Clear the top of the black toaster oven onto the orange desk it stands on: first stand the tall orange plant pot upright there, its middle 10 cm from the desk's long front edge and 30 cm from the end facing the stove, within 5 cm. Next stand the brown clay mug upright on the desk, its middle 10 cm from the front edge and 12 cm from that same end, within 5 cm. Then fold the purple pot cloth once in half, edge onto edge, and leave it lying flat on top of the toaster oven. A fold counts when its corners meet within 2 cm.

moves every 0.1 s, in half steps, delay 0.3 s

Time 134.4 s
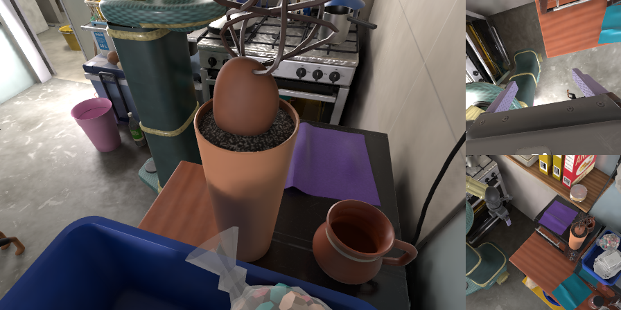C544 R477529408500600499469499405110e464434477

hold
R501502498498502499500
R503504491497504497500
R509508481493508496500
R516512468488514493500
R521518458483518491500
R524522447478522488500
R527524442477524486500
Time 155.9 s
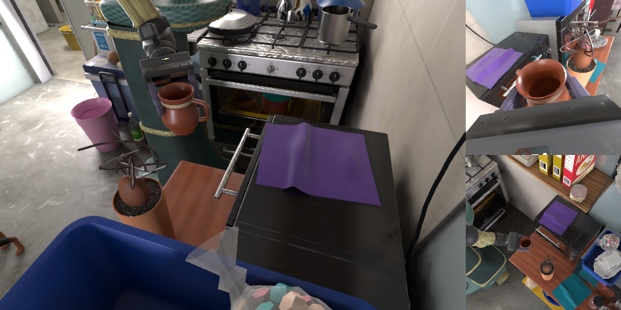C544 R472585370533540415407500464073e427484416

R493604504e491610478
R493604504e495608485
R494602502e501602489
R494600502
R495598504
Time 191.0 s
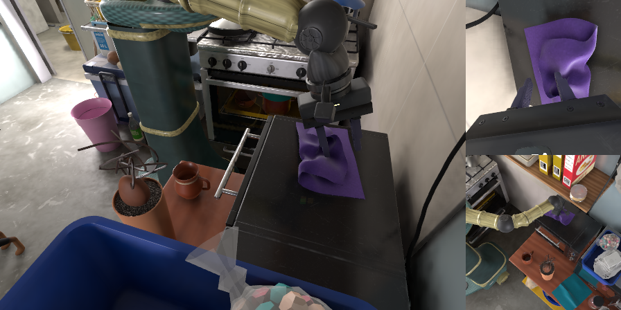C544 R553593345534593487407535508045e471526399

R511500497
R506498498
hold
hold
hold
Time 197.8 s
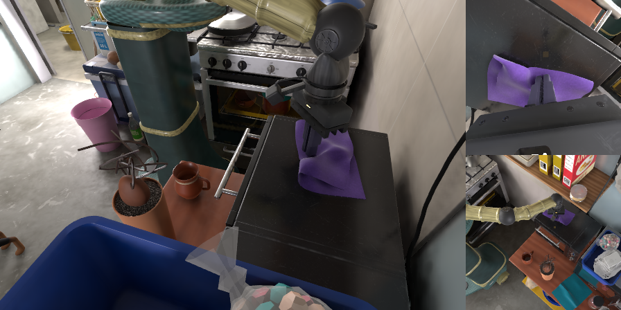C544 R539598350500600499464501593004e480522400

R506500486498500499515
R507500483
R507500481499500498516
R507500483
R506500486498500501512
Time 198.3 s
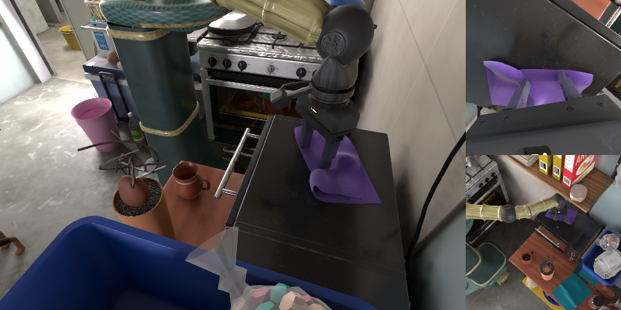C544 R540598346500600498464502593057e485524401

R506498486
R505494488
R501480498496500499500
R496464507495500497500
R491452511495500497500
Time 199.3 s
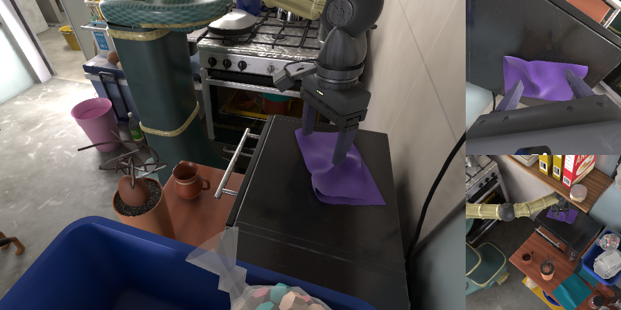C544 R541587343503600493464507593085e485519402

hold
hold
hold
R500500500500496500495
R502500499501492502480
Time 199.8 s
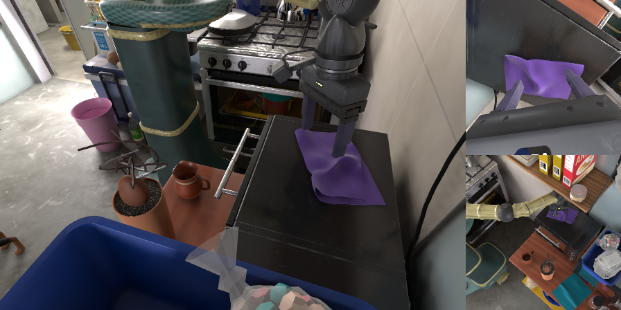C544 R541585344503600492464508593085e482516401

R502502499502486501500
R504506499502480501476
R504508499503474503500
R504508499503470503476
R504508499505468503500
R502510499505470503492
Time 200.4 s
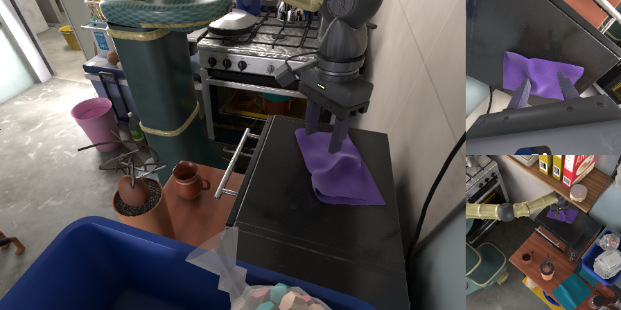C544 R541586344503600494454507589043e483517402

R502522499502478501500
R502530499501486502500
R500530500
R500522500500498500500
R500510500
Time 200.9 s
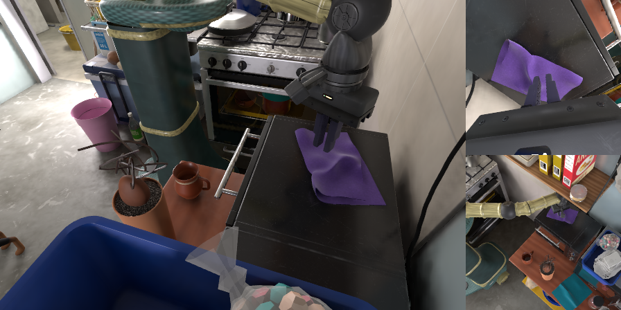C544 R542590344501600499432502573012e489522402

hold
hold
R500502500
R500506500
R500508500
R500508500
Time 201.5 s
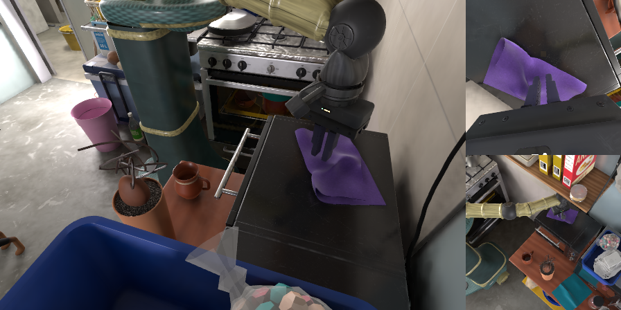C544 R542595344501600499430501571012e490525403

R500508500
R500508500
R498508501
R498508501
R500508500
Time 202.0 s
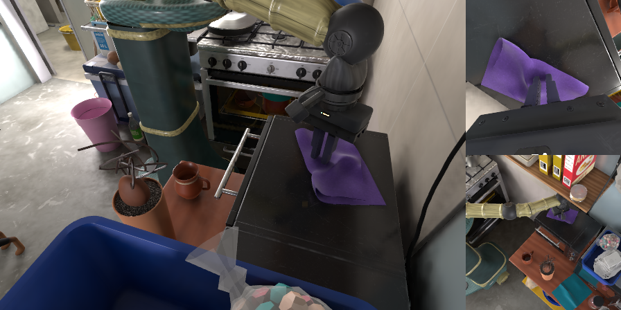C544 R542597344501600499430501571012e490527403

R500500500
hold
hold
hold
hold
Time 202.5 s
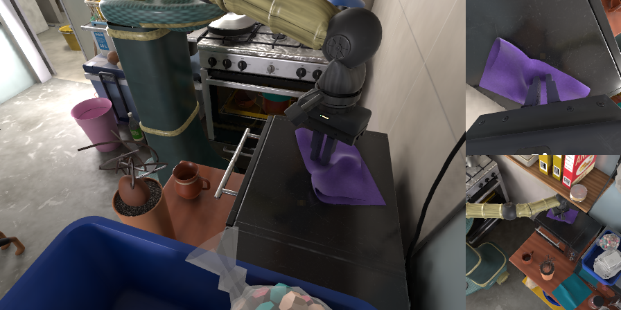C544 R542598344501600499430502571012e490528403

hold
R498500501
R493500504500504500500
R486502508500508500500
R480502510500510500500
R476502511500510500500
R477502513500512500500
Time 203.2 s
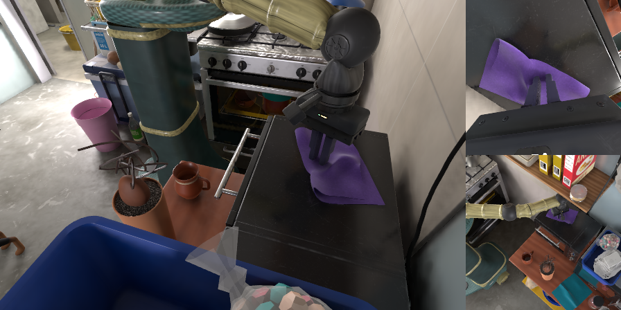C544 R541598344501600499431501573012e489527402

R475502514500512500500
R475504514500512500500
R477504513502512499500
R477502513502512499500
R477502513500512500500
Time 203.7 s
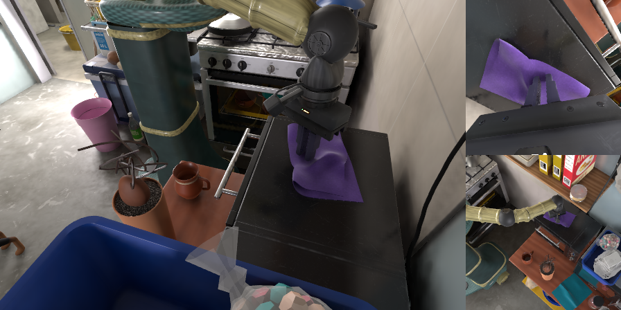C544 R535598348501600498439502579012e478523400

R480504510500510500500
R484504509500508500500
hold
hold
hold
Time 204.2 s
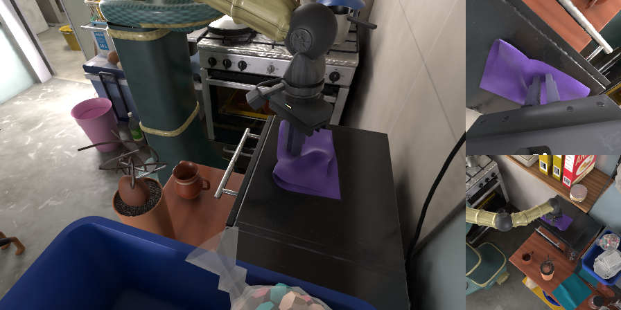C544 R530598351501600498448502585012e470519399

R499502498501500502509
R501502496
R504502493500500500518
R505502490
R507502489500500500510
R507502489
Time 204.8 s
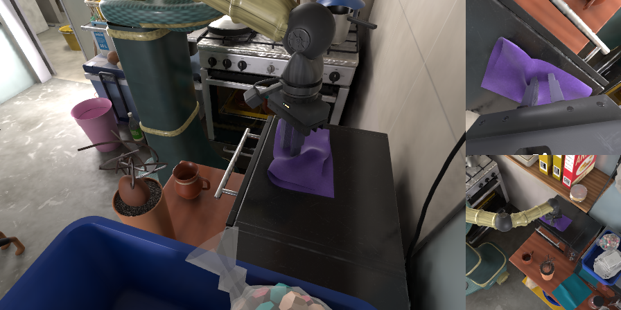C544 R529598351500600499449501586021e469519399

R507504489500500500511
R507502489
R507502488500500500510
R509502487
R507502489499498498509
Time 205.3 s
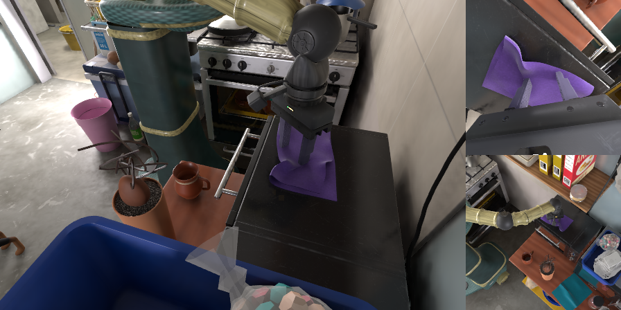C544 R531598349500600499449501586051e473521399

R508502491
R506502492498500501497
R505502494498500501490
hold
R502502499500500500509
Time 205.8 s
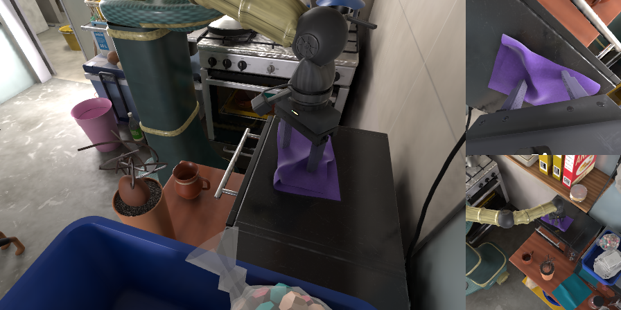C544 R532598346501600499449501586070e476523400

hold
hold
hold
hold
R502504499
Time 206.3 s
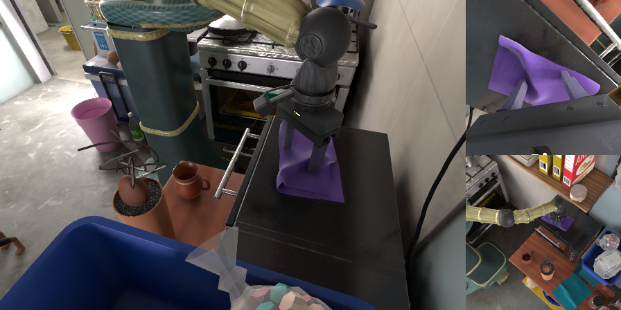C544 R533598345500600499449501586070e478523400

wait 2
R502504499500500500504
R504504499499498498500
R505504496499496498505
R505504496500494500500
R507504496498494501505
R507502496498494499500
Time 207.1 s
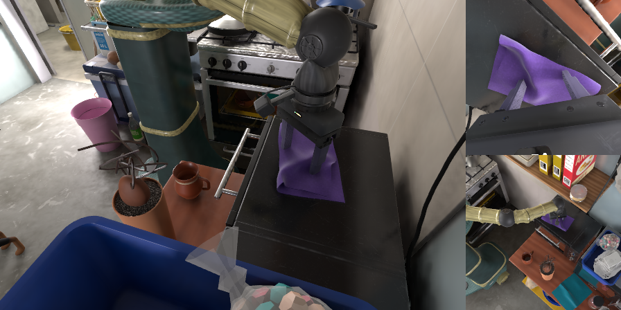C544 R533598345501600499448501586078e478523400

R507504496499492498505
R507504494499492498500
R507504494498494501504
R507502496498494501500
R505502496
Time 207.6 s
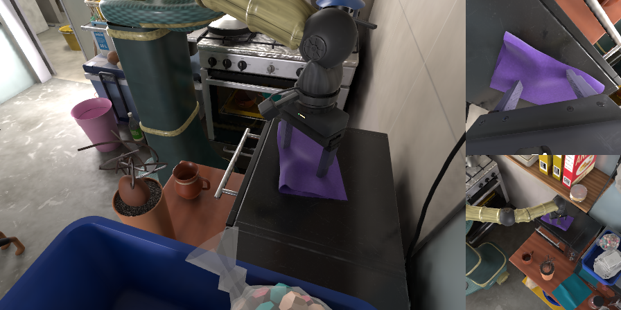C544 R534598344501600500443500582089e480524400

hold
hold
R502494499
R501482498498498499497
R501464496498496499500
R499456496498492501494
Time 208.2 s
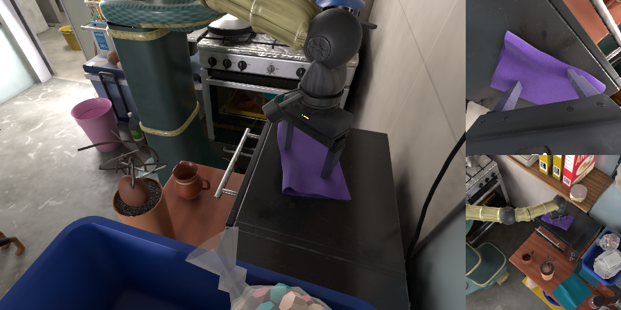C544 R535598344500600500440500580093e483525401

R497470490497482503500
R497488484493474504492
R498496480491470505500
R496496478489466505492
R496496478489466505500
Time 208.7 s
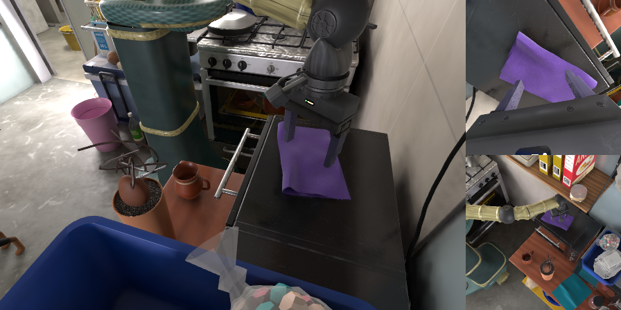C544 R535590342500600497434502575084e482521401

R496496478491466505491
R498496478491466505500
R498496478489466505492
R498496478489466505500
R496496480492466507492
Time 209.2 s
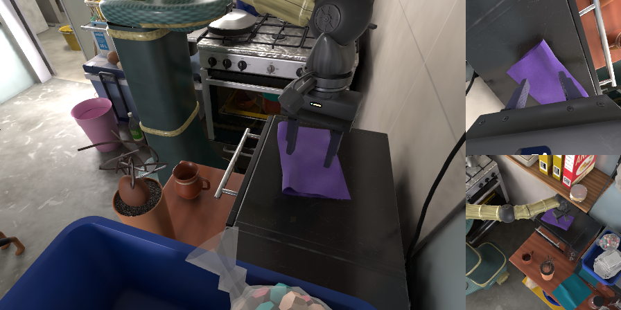C544 R534589336497599488414504551059e483521401

R496496480492468507500
R498498480491470505497
R497508484492476502500
R499520490494484502500
R498524494496492501500
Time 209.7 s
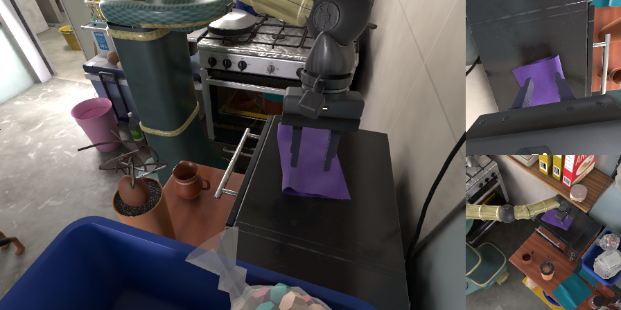C544 R533588330497598479402502520043e483520401

R499520498
R500512500
hold
hold
hold
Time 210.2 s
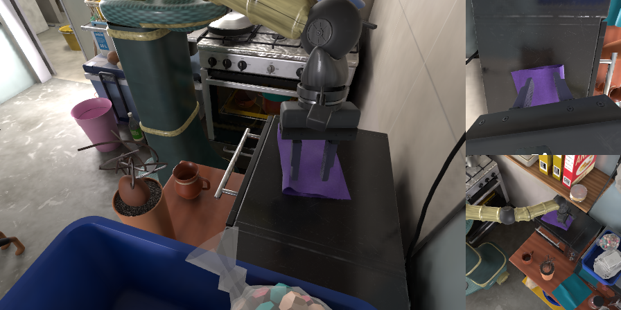C544 R533593328499597474400501507040e481523401

R498502501
R498504501
R500508500
R500508500
R501508502
R500508500
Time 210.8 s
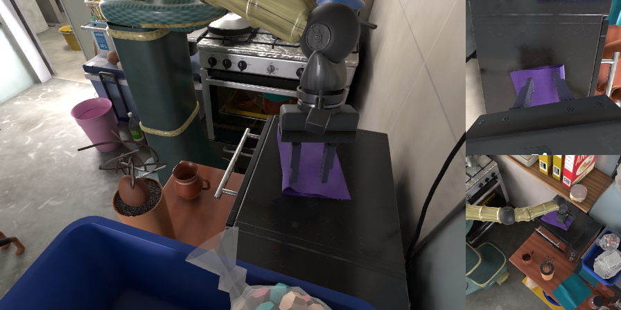C544 R533594328499597474400501507040e482523400

R498510501
R500508500
R500508500
R500508500
R500500500
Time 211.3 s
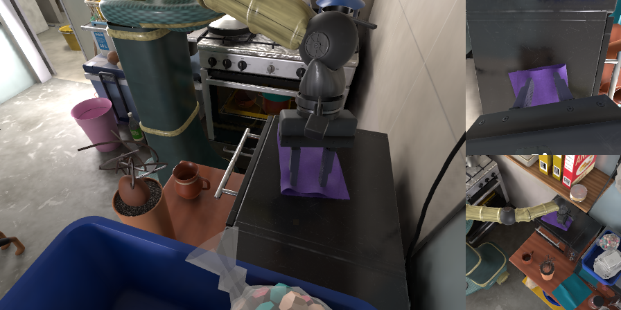C544 R533597328499597474400501507040e482525400

hold
hold
hold
hold
R500500500
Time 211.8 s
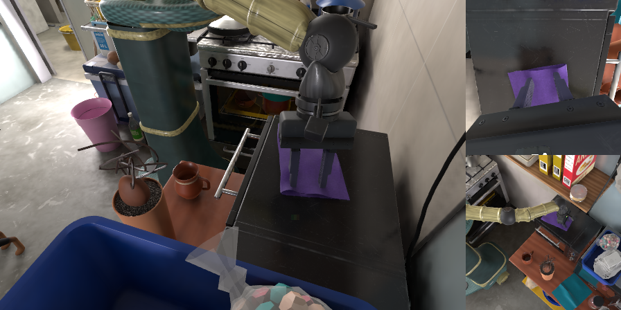C544 R533597328499597474400501507040e482525400

hold
R500502500501500502500
R500502500501500502504
R502502499
R504504499500498500507
R504504499
R506504500500500500505
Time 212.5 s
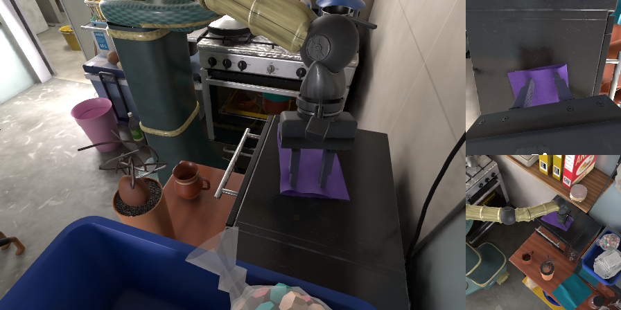C544 R533597328498597474400500507041e483526401

R506504500
R506504500500500500504
R506504500
R506504500
hold
